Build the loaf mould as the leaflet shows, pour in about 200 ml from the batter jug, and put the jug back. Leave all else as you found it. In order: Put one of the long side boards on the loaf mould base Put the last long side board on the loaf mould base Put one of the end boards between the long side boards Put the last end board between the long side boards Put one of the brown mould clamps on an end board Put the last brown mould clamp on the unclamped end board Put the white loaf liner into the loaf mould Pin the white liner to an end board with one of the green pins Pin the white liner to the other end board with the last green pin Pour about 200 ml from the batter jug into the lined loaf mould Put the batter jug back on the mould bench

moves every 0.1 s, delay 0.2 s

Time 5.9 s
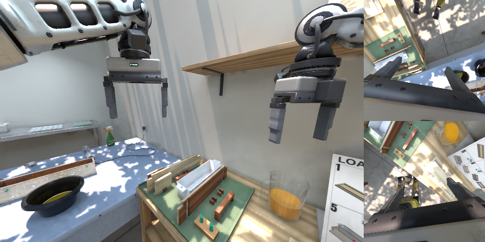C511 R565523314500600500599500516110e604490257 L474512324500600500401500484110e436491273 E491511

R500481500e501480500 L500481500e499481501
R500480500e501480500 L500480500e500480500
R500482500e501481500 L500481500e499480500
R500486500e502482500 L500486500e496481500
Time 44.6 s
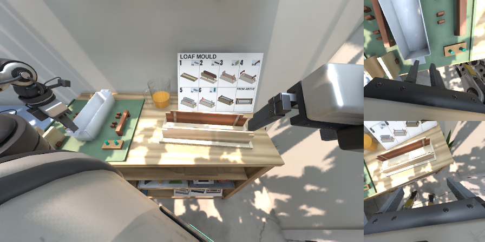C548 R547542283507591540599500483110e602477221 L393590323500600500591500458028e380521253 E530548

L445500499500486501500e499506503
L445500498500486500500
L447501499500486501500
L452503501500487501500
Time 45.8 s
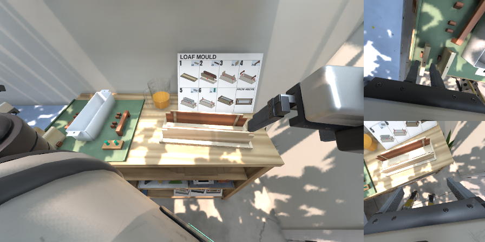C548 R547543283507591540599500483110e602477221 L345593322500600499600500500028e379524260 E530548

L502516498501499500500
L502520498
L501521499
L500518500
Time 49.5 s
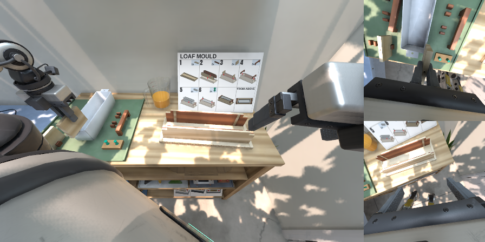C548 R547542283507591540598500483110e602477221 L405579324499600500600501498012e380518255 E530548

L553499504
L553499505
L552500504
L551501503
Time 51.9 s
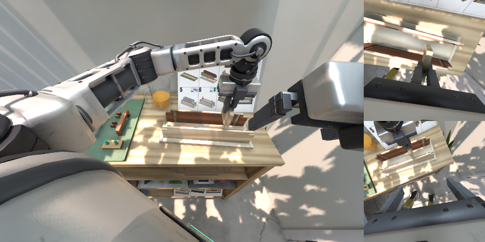C548 R547542283507591540598500483110e602477221 L546578333499600500600501493012e472535332 E530548

L530506503
L518508502
L508506502
hold
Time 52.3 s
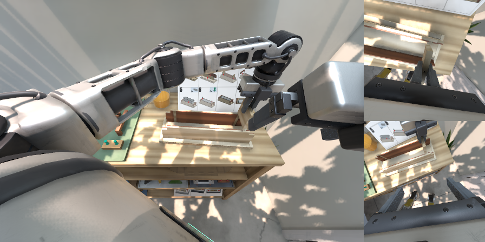C548 R547542283507591540598500483110e601477221 L562579334499600500600501492012e491533325 E530548

hold
hold
L501503503501500500500
L502507505
L501507503
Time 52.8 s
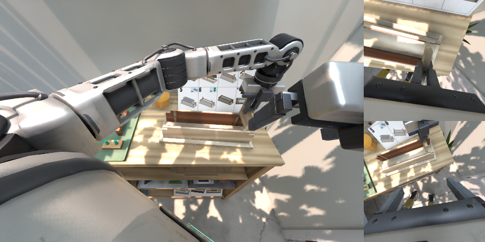C548 R547542283507591540599500483110e602477221 L564580334500600500600500492012e493533324 E530548

L500505501
L499505501
L499507501
L500513500
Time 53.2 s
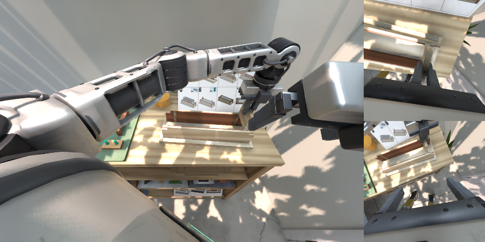C548 R547542283507591540599500483110e602477221 L564583336500600501600500492012e493534323 E530548

L500520500
L499526500
L499528500
L499525500
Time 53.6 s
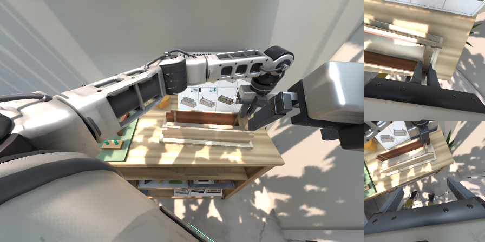C548 R547542283507591540599500483110e602477221 L564589336500600501600500492012e493537323 E530548

L500520500
L500514500
L500508500
L500504501
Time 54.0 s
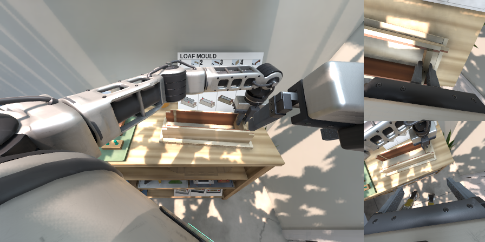C548 R547542283507591540599500483110e602477221 L564600336500600500600500492012e493542322 E530548

hold
hold
L500500501
L500500501501500500514
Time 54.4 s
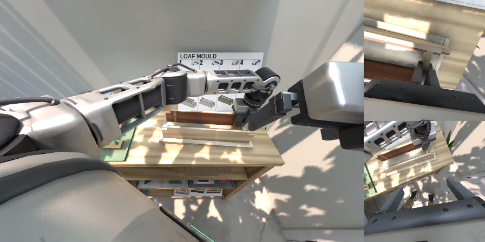C548 R547542283507591540599500483110e602477221 L564602336500600500600500492012e493543322 E530548

hold
hold
hold
L500497500
L500488500
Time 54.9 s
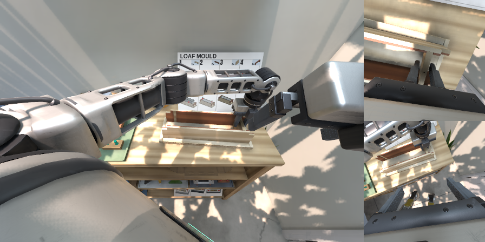C548 R547542283507591540599500483110e602477221 L564602336500600501600500492026e493543322 E530548

L499478499
L498472499
L494470499
L484474498
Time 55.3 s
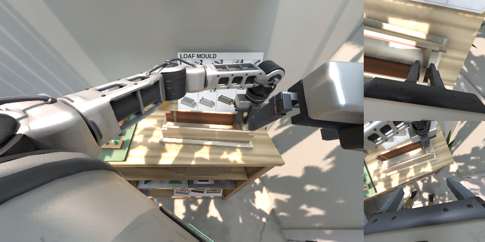C548 R547542283507591540599500483110e602477221 L564595336500600501600500492026e493541322 E530548

L471481498499500500505
L459491498
L451498497500499500500
L446500495
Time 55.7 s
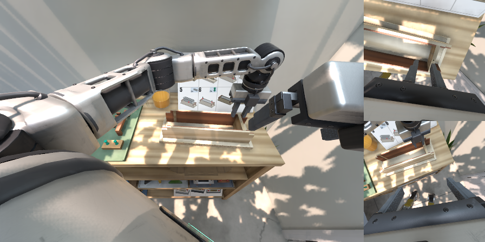C548 R547542283507591540599500483110e602477221 L554585335500600501600500492031e485536327 E530548

L445500495
L445501495499499501500
L446502496499499501503
L447503496
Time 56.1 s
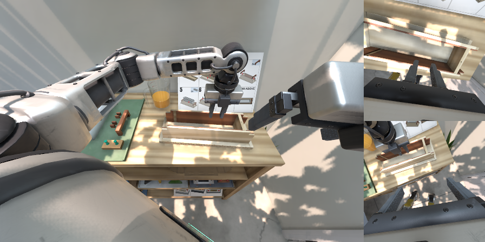C548 R547542283507591540599500483110e602477221 L531585333501600502600499493031e462538334 E530548

L447503496499499500494
L447502496
L446502496
L446502497499500501500
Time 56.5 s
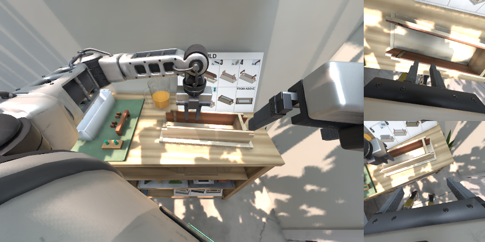C548 R547542283507591540599500483110e602477221 L507585332501600501600499494028e438539332 E530548

L446502497499499501500
L447502496
L447502495
L446502496
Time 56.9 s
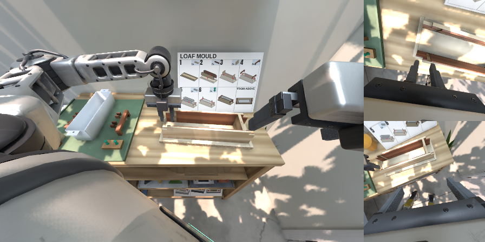C548 R547542283507591540599500483110e602477221 L484586330501600501600499495028e414536323 E530548

L445502496500499501500
L446500495
L447499494
L447500495500499500500
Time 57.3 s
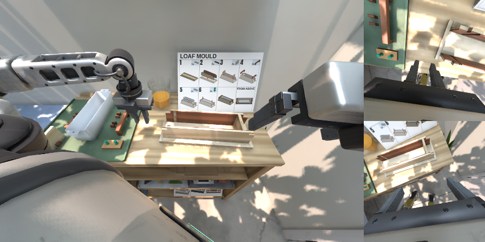C548 R547542283507591540599500483110e602477221 L462587328500600501600500496028e394530305 E530548

L446502495e482484448
L447502496499499501500
L448502497
L447501497
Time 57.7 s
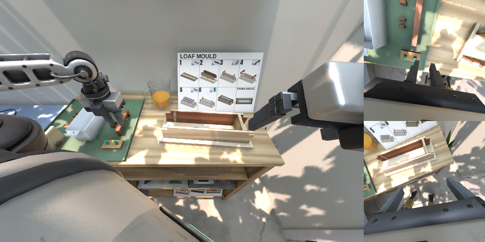C548 R547542283507591540599500483110e602477221 L436587326500600501600500497028e382521281 E530548

L447500496500499500500
L446500496e499494466
L445502496e500499472
L447503496500499501500
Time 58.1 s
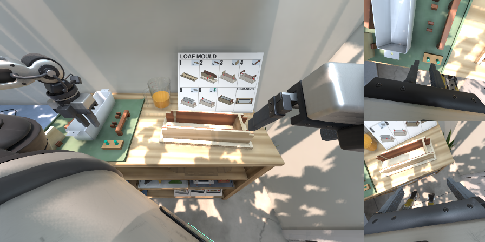C548 R547542283507591540599500483110e602477221 L415588325500600500600500498028e380515264 E530548

L448502497
L447500497
L447500497e500504493
L448502497500499500500e499507497
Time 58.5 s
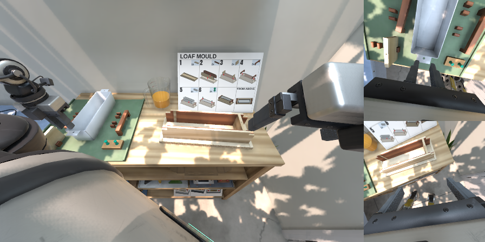C548 R547542283507591540599500483110e602477221 L388589323500600500600500500028e380514254 E530548

L453505497e499506501
L465508498
L478509498500500501500
L489506499
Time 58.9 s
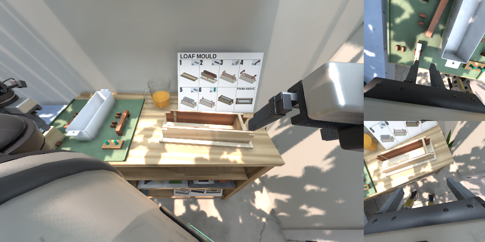C548 R547542283507591540599500483110e602477221 L367590321501600500600499501028e380516253 E530548

hold
hold
hold
L501508500
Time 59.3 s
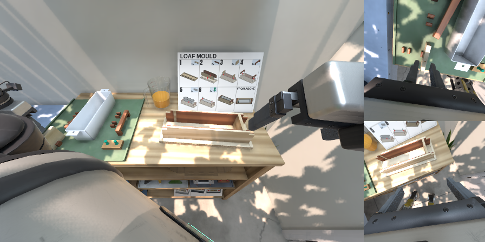C548 R547542283507591540599500483110e602477221 L363592321500600500600500500028e380517254 E530548

L502517500
L502521501
L501521501
L500519500
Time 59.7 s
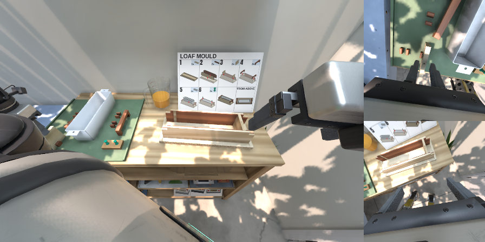C548 R547542283507591540599500483110e602477221 L363597321500600500600500500028e380518255 E530548

L500516500e499507503
L500509500
hold
hold
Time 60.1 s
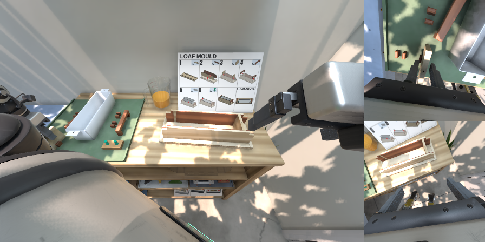C548 R547542283507591540599500483110e602477221 L363605321500600500600500500028e379521257 E530548

L500500500500500500472
L500500500
hold
hold
